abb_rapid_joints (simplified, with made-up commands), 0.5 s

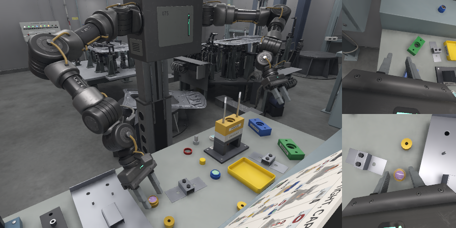R joints 72 61 -110 87 -24 -8 -91, 566 -464 29, 46 19 -87, 37 -93 0, 52. L joints 89 46 -122 116 -24 -47 -54, 583 242 156, 69 -13 -71, -18 -98 0, 37. Torso joints 893. Base. Camera 953 -681 528, -71 54 -45, 61 79 -2
T_ROB_R: MoveAbsJ [71.6,61.1,-109.9,86.7,-23.9,-7.9,-91.1], v10, fine, tool0;
T_ROB_R: g_MoveTo 52.0;
T_ROB_L: MoveAbsJ [89.1,46.2,-121.6,116.0,-24.3,-47.4,-53.6], v10, fine, tool0;
T_ROB_L: g_MoveTo 37.1;
Set_torso [892.8];
Set_base [0.0,0.0,0.0];

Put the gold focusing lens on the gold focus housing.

T_ROB_R: MoveAbsJ [71.6,61.2,-109.9,86.6,-23.8,-7.8,-91.1], v10, fine, tool0;
T_ROB_R: g_MoveTo 19.0;
